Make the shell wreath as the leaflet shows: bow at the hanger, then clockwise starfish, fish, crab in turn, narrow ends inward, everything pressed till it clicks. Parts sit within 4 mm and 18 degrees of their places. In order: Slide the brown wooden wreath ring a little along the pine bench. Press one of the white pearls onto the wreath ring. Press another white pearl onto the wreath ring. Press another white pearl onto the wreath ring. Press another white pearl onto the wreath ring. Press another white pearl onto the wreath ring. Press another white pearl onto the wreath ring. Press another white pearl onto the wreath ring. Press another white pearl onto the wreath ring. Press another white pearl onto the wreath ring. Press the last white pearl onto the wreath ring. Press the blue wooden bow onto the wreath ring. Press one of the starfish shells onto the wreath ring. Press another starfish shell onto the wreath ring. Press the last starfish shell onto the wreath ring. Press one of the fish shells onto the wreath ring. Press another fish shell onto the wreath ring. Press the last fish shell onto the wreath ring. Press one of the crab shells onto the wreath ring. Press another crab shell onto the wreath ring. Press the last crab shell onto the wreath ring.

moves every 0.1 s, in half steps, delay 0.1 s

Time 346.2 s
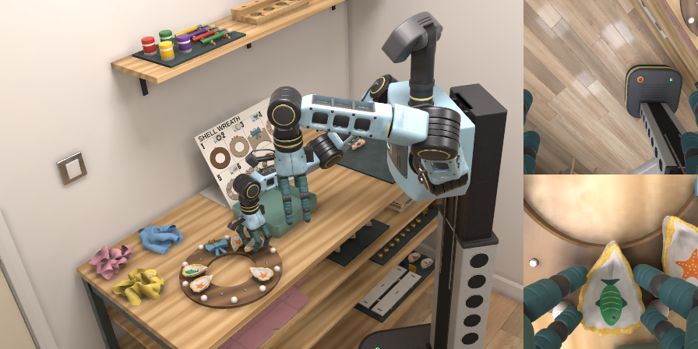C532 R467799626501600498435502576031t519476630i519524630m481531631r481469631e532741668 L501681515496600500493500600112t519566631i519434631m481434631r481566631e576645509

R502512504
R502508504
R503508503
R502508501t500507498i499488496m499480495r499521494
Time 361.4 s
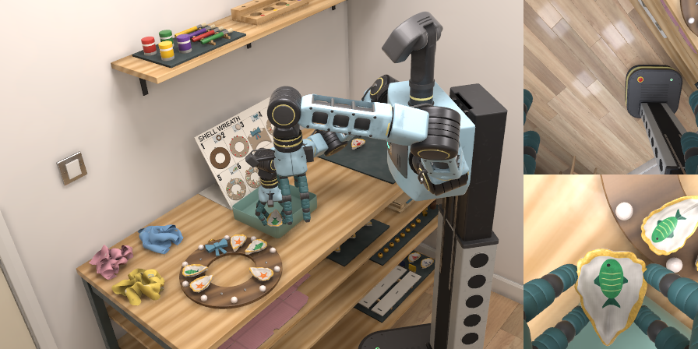C532 R485783632504600500400504499046t519470631i519532631m481525631r481475631e535742686 L501681515496600500493500600112t519566631i519434631m481434631r481566631e576645509

R470496368497452503500
R476498367497452503500
R483500391499460504500
R492498434
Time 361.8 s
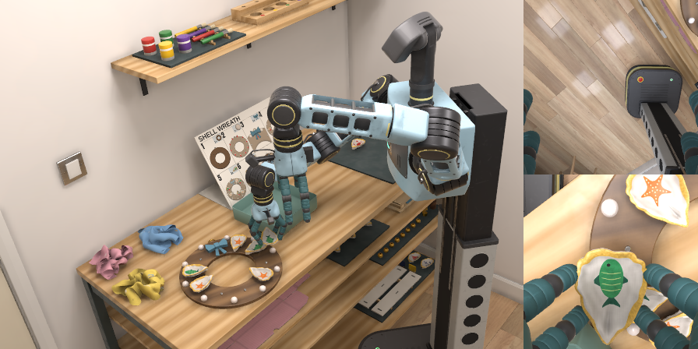C532 R481783611504600500404504472046t519470631i519532631m481525631r481475631e528737668 L501681515496600500493500600112t519566631i519434631m481434631r481566631e576645509

hold
R500498497499498502500
hold
hold
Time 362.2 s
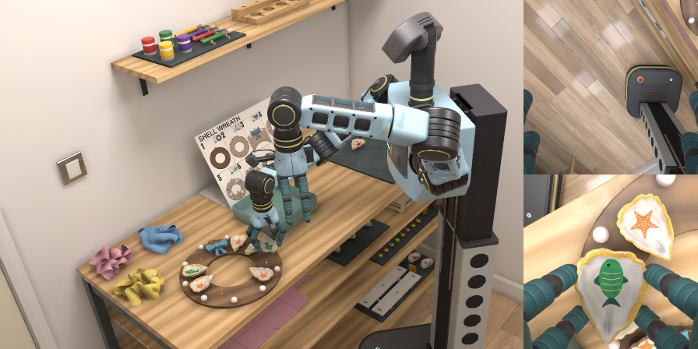C532 R481783608503600501405503468046t519470631i519532631m481525631r481475631e528736665 L501681515496600500493500600112t519566631i519434631m481434631r481566631e576645509

hold
R500506477499490502500
R499512460499482502500
R499512460500484500500
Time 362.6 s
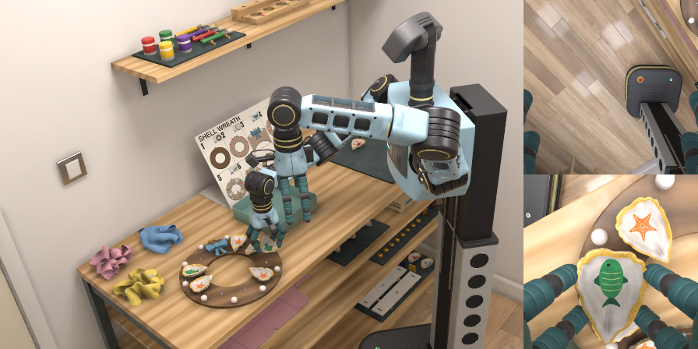C532 R480784605503600500407503464046t519470631i519532631m481525631r481475631e527736663 L501681515496600500493500600112t519566631i519434631m481434631r481566631e576645509

hold
hold
hold
hold
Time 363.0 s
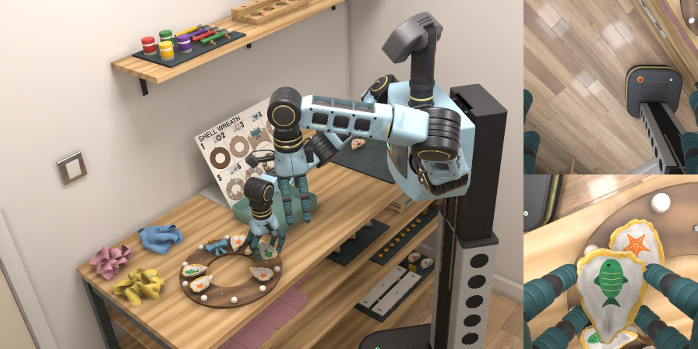C532 R480785602503600501408503461046t519470631i519532631m481525631r481475631e527734660 L501681515496600500493500600112t519566631i519434631m481434631r481566631e576645509

hold
hold
R503498503
hold
hold
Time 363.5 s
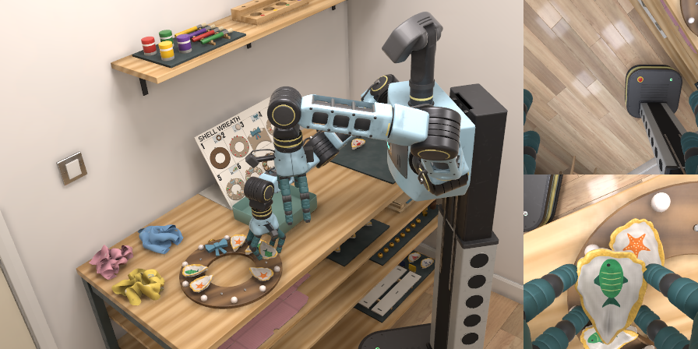C532 R480785602503600501408503461046t519470631i519532631m481525631r481475631e527735660 L501681514496600500493500600112t519566631i519434631m481434631r481566631e576645509

R502500504
hold
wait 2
B503503500
B513510500
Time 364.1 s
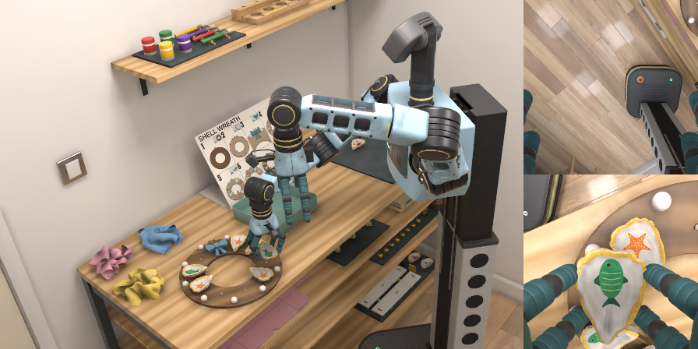C532 R480785602503600500408503461046t519470631i519532631m481525631r481475631e527735660 L501681515496600500493500600112t519566631i519434631m481434631r481566631e575645509

B525520500
B535529500
B539532500
B537530500
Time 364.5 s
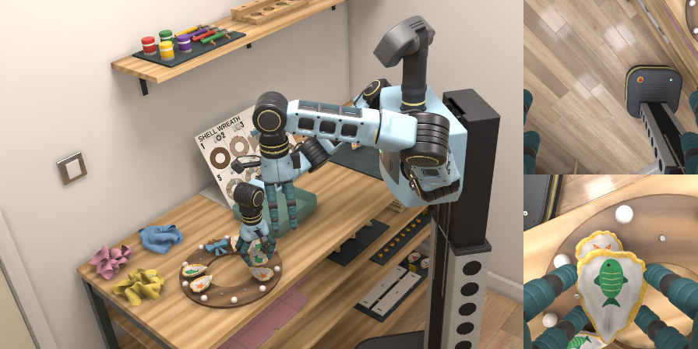C532 R470785593503600500408503461046t519470631i519532631m481525631r481475631e519734652 L491681506496600500493500600112t519566631i519434631m481434631r481566631e567645501

B528523500
B515512500
hold
hold
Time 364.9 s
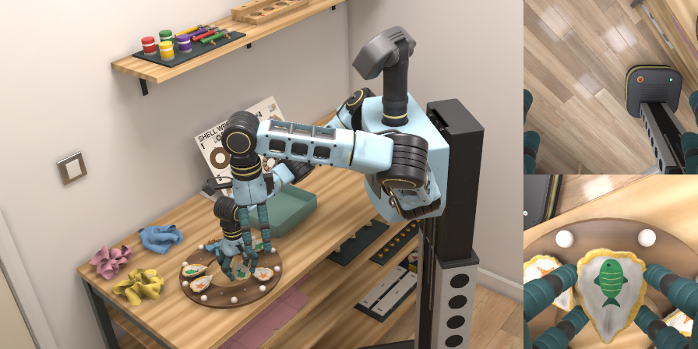C532 R460785583503600501408503461046t519470631i519532631m481525631r481475631e508735642 L481682495496600500493499600112t519566631i519434631m481434631r481566631e557644490

R505496507
hold
hold
hold
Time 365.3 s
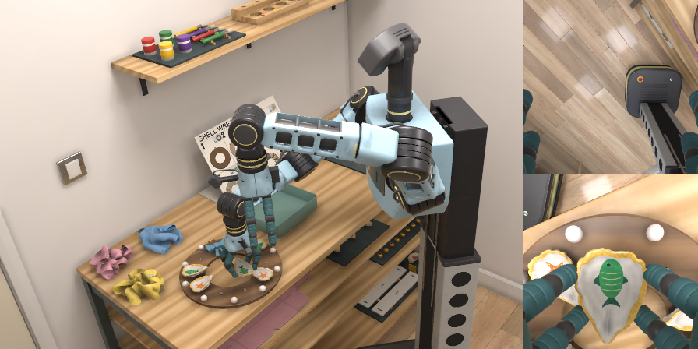C532 R461785584503600500408503461046t519470631i519532631m481525631r481475631e508735642 L482681496496600500493500600112t519566631i519434631m481434631r481566631e557645491

hold
hold
hold
hold
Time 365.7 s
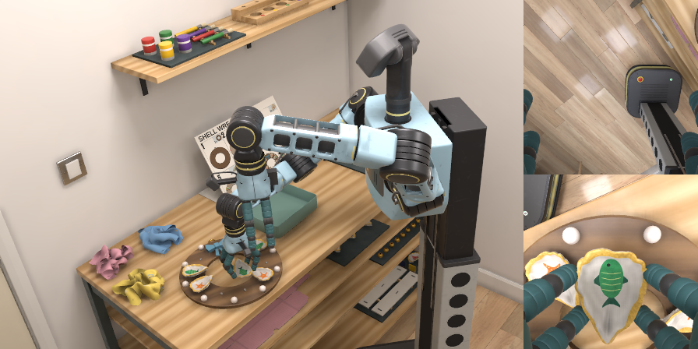C532 R461785584503600500408503461046t519470631i519532631m481525631r481475631e508735642 L483681496496600500493500600112t519566631i519434631m481434631r481566631e557645490

hold
R500518500
R501534498
R503548500
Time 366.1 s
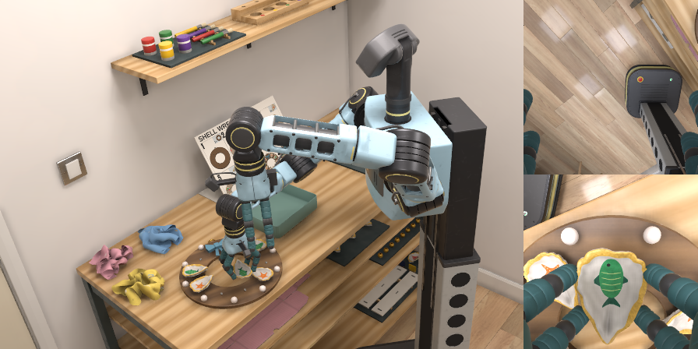C532 R461786583503600501408503461046t519470631i519532631m481525631r481475631e508735641 L482681496496600500493500600112t519566631i519434631m481434631r481566631e557645490

R502550501
R502538501497500500500i501489498m501496499r501505498
R503524503
R503510503
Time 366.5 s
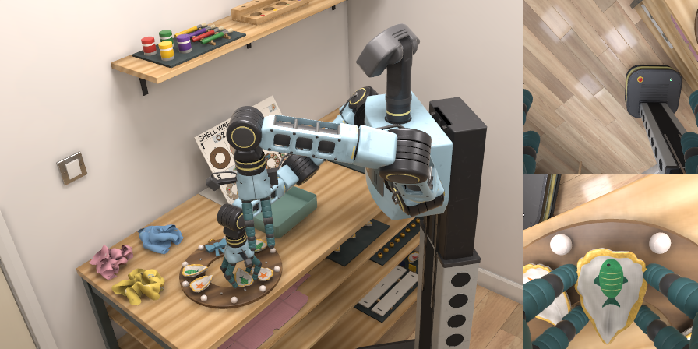C532 R461794583504600500408503461046t519470631i519532631m481525631r481475631e510737640 L482681496496600500493500600112t519566631i519434631m481434631r481566631e557645490

hold
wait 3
R502500501t499511497i501482495m501490497r501510497
R502504501t499516496i501474492m501482494r501518494
R503508503t500517496i501474492m501482494r501518494
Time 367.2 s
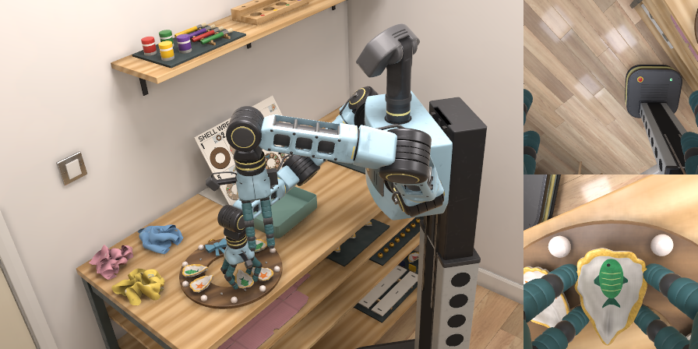C532 R461795583503600500408503461046t519470631i519532631m481525631r481476630e510737640 L482681496496600500493500600112t519566631i519434631m481434631r481566631e557645490

R504510501i501474492
R504512501
R503512503t500516496
R503512503
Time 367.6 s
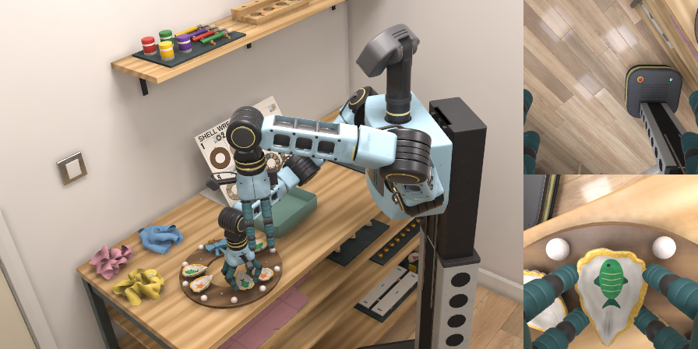C532 R461797583503600500408503461045t519470631i519531631m481523630r481476630e510737639 L482681496496600500493500600112t519566631i519434631m481434631r481566631e557645490

R503512503
R502514501
R502514501
R503512503
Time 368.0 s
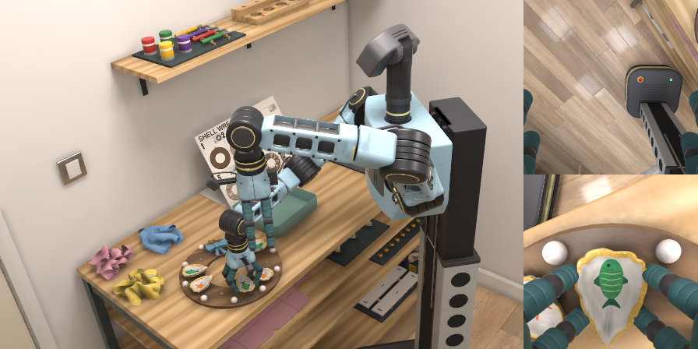C532 R461799583503600500408503461045t519470631i519531631m481523630r481476630e511738639 L482681496496600500493500600112t519566631i519434631m481434631r481566631e557645490

R503508503
R500508503
R502508501
R502508501
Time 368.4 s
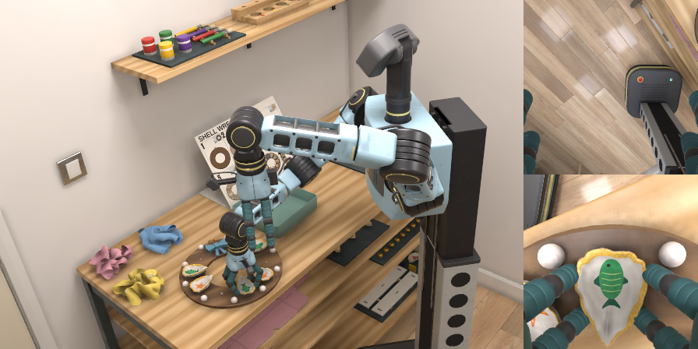C532 R461802583503600500408503461045t519470631i519531631m481523630r481476630e511738638 L482681496496600500493500600112t519566631i519434631m481434631r481566631e557645490

R503508503
R502498501
hold
hold
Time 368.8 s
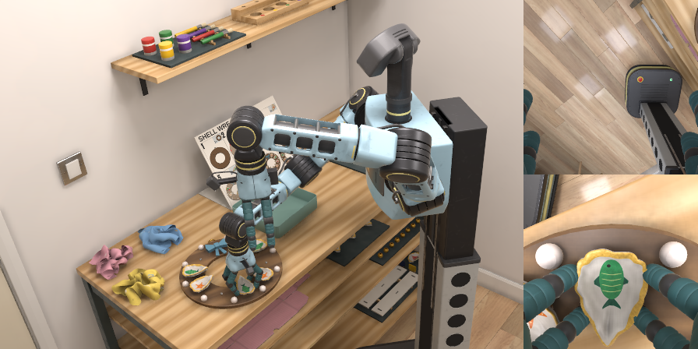C532 R461802583504600499408503460045t519471631i519531631m481523630r481477630e511738638 L482681496496600500493500600112t519566631i519434631m481434631r481566631e557645491

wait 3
Rt499513497i501478494m501486495r501514496
R501498498t500506499i500491498m500494498r500506498
R501496498t500499500i500501500m500501500r500499500
R501494498t500497500i500503500m500503500r500497500
R500488500t500496500i500505500m500505500r500496500
